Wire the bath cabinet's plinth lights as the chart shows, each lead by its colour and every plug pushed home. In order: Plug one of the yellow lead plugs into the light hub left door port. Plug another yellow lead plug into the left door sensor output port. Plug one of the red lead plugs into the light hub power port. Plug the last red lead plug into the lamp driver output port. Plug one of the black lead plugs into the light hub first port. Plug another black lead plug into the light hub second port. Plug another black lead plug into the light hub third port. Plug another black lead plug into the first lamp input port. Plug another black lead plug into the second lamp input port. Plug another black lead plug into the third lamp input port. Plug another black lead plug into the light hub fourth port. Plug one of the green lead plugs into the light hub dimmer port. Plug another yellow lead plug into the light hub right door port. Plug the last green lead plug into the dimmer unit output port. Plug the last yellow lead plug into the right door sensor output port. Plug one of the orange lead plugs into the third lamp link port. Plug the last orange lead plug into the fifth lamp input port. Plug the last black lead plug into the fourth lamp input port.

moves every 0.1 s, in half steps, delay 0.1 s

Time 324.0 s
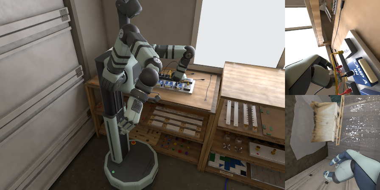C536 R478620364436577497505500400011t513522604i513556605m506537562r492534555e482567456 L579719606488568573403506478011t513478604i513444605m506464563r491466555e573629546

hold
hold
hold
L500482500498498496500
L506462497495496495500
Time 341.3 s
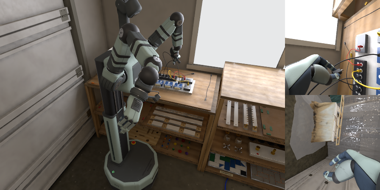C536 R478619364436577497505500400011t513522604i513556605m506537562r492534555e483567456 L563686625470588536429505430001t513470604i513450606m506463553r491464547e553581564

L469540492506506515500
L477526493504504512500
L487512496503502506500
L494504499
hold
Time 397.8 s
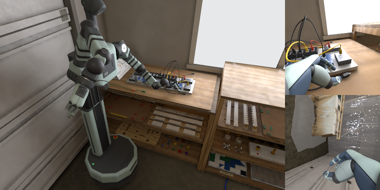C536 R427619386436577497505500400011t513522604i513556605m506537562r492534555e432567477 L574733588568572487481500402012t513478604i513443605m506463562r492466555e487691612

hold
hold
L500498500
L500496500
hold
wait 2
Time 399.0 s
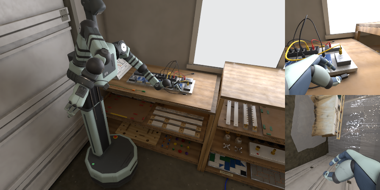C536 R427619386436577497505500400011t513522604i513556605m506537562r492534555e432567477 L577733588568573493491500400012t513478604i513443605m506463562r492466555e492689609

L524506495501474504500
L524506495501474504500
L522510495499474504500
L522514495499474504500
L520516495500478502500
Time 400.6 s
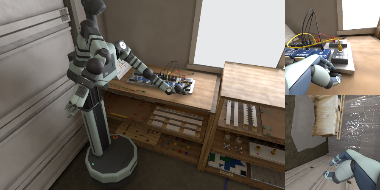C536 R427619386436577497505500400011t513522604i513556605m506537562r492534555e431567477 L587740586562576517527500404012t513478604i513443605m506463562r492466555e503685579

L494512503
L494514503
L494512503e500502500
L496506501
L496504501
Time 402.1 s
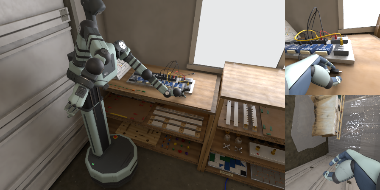C536 R426619386436577497505500400011t513522604i513556605m506537562r492534555e432567477 L583743578562576518527500404013t513478604i513440606m506463562r492466555e502685574

L488510487i498507499
Li498507499
hold
L496510497
hold
L496502497i499504500
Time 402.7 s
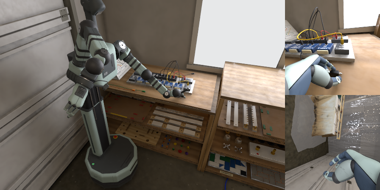C536 R426619386436577497505500400011t513522604i513556605m506537562r492534555e432567477 L582743577562576518527500404011t513478604i512444605m506463562r492466555e502686573

L496496497498502502500
L498486502498504500500
L497476506500506498500
L493478511500512498500i499498500
L490486513500520498500i500496500
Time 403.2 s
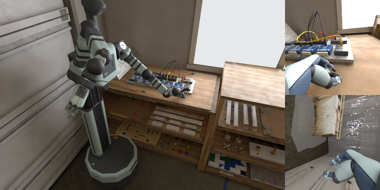C536 R427619385436577497505500400011t513522604i513556605m506537562r492534555e432567477 L582740576563576515523500403009t513478604i513448605m506463562r492466555e502686578

L488490516499526496500
L488492514499528496500
L488494514499528496500
L487494512499528496500
L485494512499530496500e467512555
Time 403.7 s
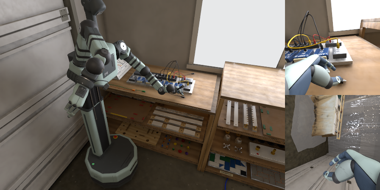C536 R427619386436577497505500400011t513522604i513556605m506537562r492534555e432567477 L579738580567574497497499400011t513478604i513444605m506463562r492466555e497689598

L484496514499530496500
L482498516499526496500
L484498514500524498500e471496554
L485498510500520498500
L489496505500516498500e484490536
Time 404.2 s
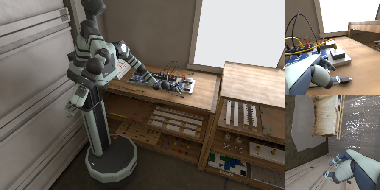C536 R427619386436577497505500400011t513522604i513556605m506537562r492534555e432567477 L576737583566573483475500403011t513478604i513444605m506463562r492466555e489690611

L492498501
hold
hold
L498498500
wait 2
L496498502
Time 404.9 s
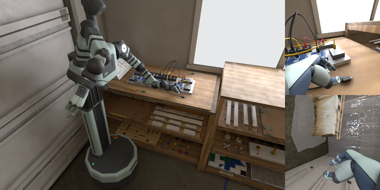C536 R427619386436577497505500400011t513522604i513556605m506537562r492534555e432567477 L575737583566572479470500405011t513478604i513444605m506463562r492466555e487689616

hold
hold
hold
L500502498500502498500
L503504494500506498500e502498500
L507506491500508498500
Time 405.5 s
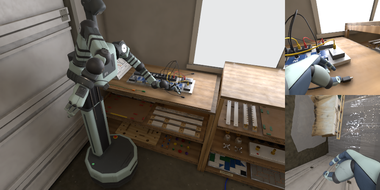C536 R427619386436577497505500400011t513522604i513556605m506537562r492534555e432567477 L575738583566572478469500405011t513478604i513444605m506463562r492466555e487689616

L509508489499510496500
L511514489499510494500e504500498
L511516491499510496500
L511520493500508498500
L511522493498504498500e508502487
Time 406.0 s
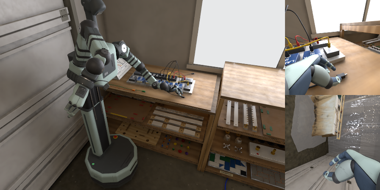C536 R427619386436577497505500400011t513522604i513556605m506537562r492534555e432567477 L578742580566570472460501408011t513478604i513444605m506463562r492466555e487689615

L507520495
L504516499
hold
L498504500
hold
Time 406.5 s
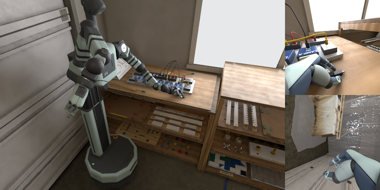C536 R426619386436577497505500400011t513522604i513556605m506537562r492534555e432567477 L580745579566569471460500408011t514477604i513444605m506463562r492466555e488689613

Li499499500
Lt498499500i499500500e506496501
L498502498t499496500i500504500
L498502496
Lt499496500
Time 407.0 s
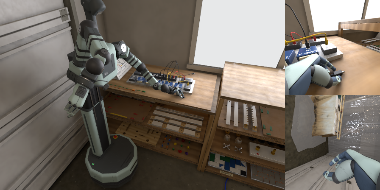C536 R427619386436577497505500400011t513522604i513556605m506537562r492534555e432567477 L580745579566569471460500408009t513476604i513445605m506463562r492466555e489688614

Lt499496500i500505500
Li500505500
Lt499496500i500505500
L498504500t499496500i500506500
Lt500497499i501505499
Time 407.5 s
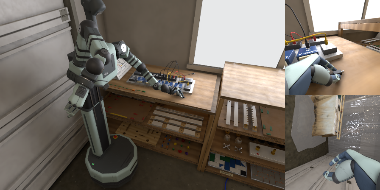C536 R426619386436577497505500400011t513522604i513556605m506537562r492534555e432567477 L580745579566569471460500408003t514472605i513450606m506463562r492466555e489688613

Lt500489496i502512495m500500498r500500498
Lt501481492i503519491m500500497
Lt501479491i503520490r500500497
Lt501479491m500500497
Lt501480492i498520490m500500497r500500498
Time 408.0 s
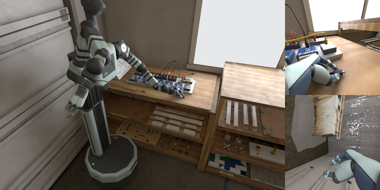C536 R427619386436577497505500400011t513522604i513556605m506537562r492534555e432567477 L580745578566569471460500408000t514471604i519452606m506463560r492466553e489688613

L498502502r500500498
Lm500500497r500500498
hold
Lm500500498r500500498
L498500500m500500498r500499498
L496490501e509486509
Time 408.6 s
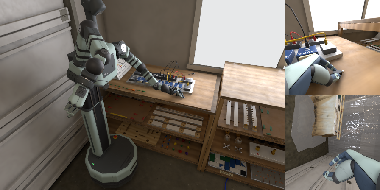C536 R426619386436577497505500400011t513522604i513556605m506537562r492534555e432567477 L580745578566569471460500408001t514471604i514452605m506463555r492466550e489688613

L494478501
L492462501502502502500t501485495i502515494m500499498r500499498e516470528
L488456500502504504500t500491498i501509497
L486452502505508509500t501490497i502510496e509464537
L482454502510514515500t501491497i502510497r500499500
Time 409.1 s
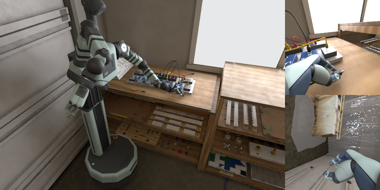C536 R427619386436577497505500400011t513522604i513556605m506537562r492534555e432567477 L579739578565570471459500409002t513471604i513452605m506462553r492464547e492683619

L480454503512516519500t501489496i502511496e492474535
L478460501513518521500t501490497i502510497e491484527
L480464501510516517500t501489497i502511496e505472524
L478472501510514515500t501487496i502513495e522462515
L478474505510514515500t501485495i501515494e531460506
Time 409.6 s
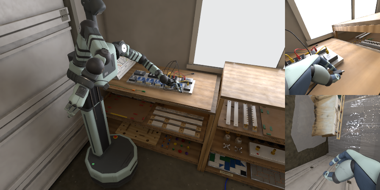C536 R427619386436577497505500400011t513522604i513556605m506537562r492534555e432567477 L573729579549582470446502416002t513471604i514452606m506462552r492463547e492675628

L477474509512516519500t502483494i502517493
L475472511513516521500t502481493i503519492
L475472511513518521500t502479491i503520490
L475472511513518521500i501520490e525474491
L473470513514520518500t503480491e524470495
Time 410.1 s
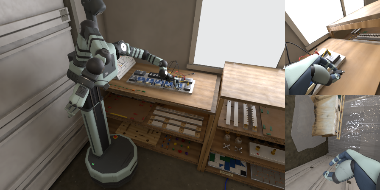C536 R427619386436577497505500400011t513522604i513556605m506537562r492534555e432567477 L567722581532591474435502424001t513471604i516452606m506462552r492463547e498666629

L472468516518520514500t504480492e518466502
L472470516518522512500t504483493i502517492e517454506
L474470515517522510500t504481492i503519491e518436512
L476470519517522510500t503487495i500513494e514430512
L476468519517522510500t505492497i494509496e507434511
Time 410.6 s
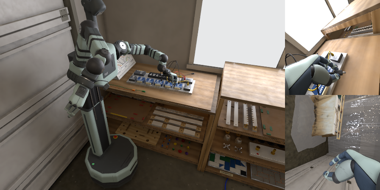C536 R427619386436577497505500400011t513522604i513556605m506537562r492534555e432567477 L560714585517597484421503439000t512470604i521454605m506462552r492463547e503654631

L474472519518522512500e504446512
L473474522518522512500t506490497i499509497e497452510
L473476522517522510500t503489497i501508497e494458513
L473478522517522510500e493462511
L471480522517522510500t499491497e492466513
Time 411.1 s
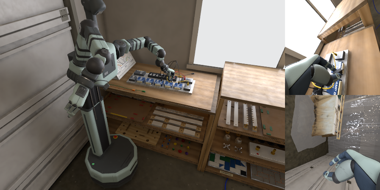C536 R427619386436577497505500400011t513522604i513556605m506537562r492534555e432567477 L553707592505600499409504459001t517471604i513452605m506462552r492463547e502637636

L469482524517522510500
Re504502498 L469486526517520510500e482480516
L470492530517520510500
L470494530517522506500
L464500533517524504500t498491498i501510497
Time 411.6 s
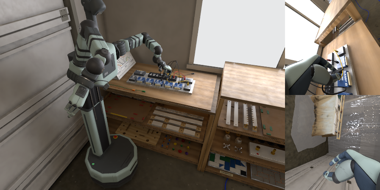C536 R427619386436577497505500400011t513522604i513556605m506537562r492534555e432567477 L546703599498599513403501476002t516471604i513451605m506462552r492463547e498633639

L461500539514524502500
L457500546514524500500
L456498550514524498500
L454498554514526498500e381526547
L455500558514526498500
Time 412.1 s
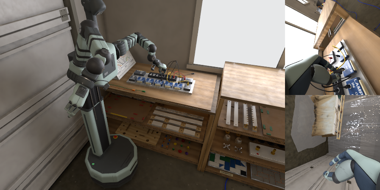C536 R427619386436577497505500400011t513522604i513556605m506537562r492534555e432567477 L536704611501596527400502498002t514471605i513451606m506462552r492463547e481636651

L454504562514524498500
L456504564516524498500
L461502561516526498500t500490496i502511496
L469504556514526498500t500487496i502513495
L475506554514526498500t501485495i503515494e409508481
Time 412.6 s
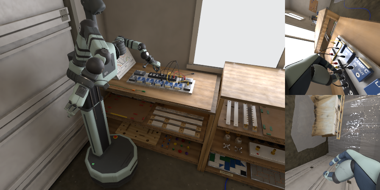C536 R427619386436577497505500400011t513522604i513556605m506537562r492534555e432566477 L526704628510592538402502521002t514471605i513451606m506462552r492463547e443645656

L482506551516526496500t501483494i503517493e436486486
L490508548516526496500t501482493i503519492e457476491
L498512545513524492500t502480491i504521490e467486492
L502516544512522484500e468492490
L502524546512520480500i502521490e479494493
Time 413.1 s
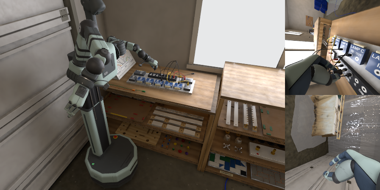C536 R427619386436577497505500400011t513522604i513556605m506537562r492534555e432567477 L523707641523586546410501543001t513470604i515452606m506462552r492463547e427643652

L504528548512520480500e496490499
L508534545512520482500e513490506
L509540541510520483500t502483494i503517493e528498511
L510544531506514487500t502489497i502511496e536506512
L513544521503508494500t502491498i502509497e540510511
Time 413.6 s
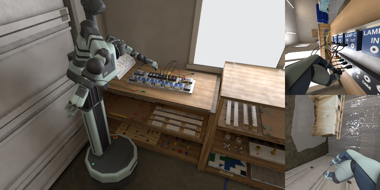C536 R427619386436577497505500400011t513522604i513556605m506537562r492534555e432567477 L526715654545576547420510559001t513471604i513452605m506462552r492463547e427641653

L513536510t502491497e542508511
L511528505e539504509
L504514499
hold
hold
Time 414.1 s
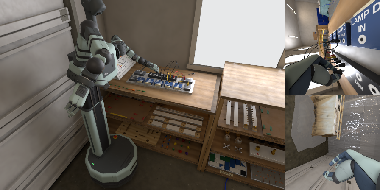C536 R427619386436577497505500400011t513522604i513556605m506537562r492534555e432567477 L530724657549574547423512563002t514471604i514452606m506462552r492463547e436643655

hold
hold
hold
L498502498504500498500e508498501
L498506498508500497500
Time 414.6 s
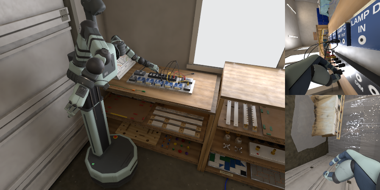C536 R427619386436577497505500400011t513522604i513556605m506537562r492534555e432567477 L529724657549573547423512562002t514471604i514452606m506462552r492463547e436643655

L498508496510500499500e519500504
L498508496510500499500
L496508497508500499500e514498502
L496506499508500499500
hold
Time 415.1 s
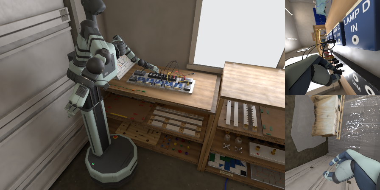C536 R427619386436577497505500400011t513522604i513556605m506537562r492534555e432567477 L529726656550569553423508563002t514471604i514452606m506462552r492463547e440643656

L498500500
hold
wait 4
L496498497
hold
hold
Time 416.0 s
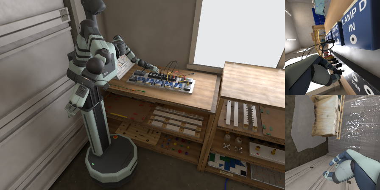C536 R427619386436577497505500400011t513522604i513556605m506537562r492534555e432566477 L529727656550568554423507563002t514471604i514452606m506462552r492463547e441643656

Lt502490497
hold
hold
L500500500
L500500500502500502500
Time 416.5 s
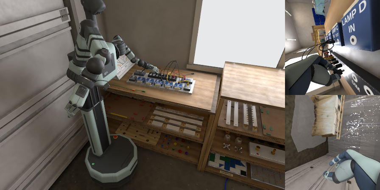C536 R427619386436577497505500400011t513522604i513556605m506537562r492534555e432566477 L529727656550568554423507563002t514472604i514452606m506462552r492463547e440643656

L500502500
L500502500500500502500
L498504500500500502500
L498506498
L498508498
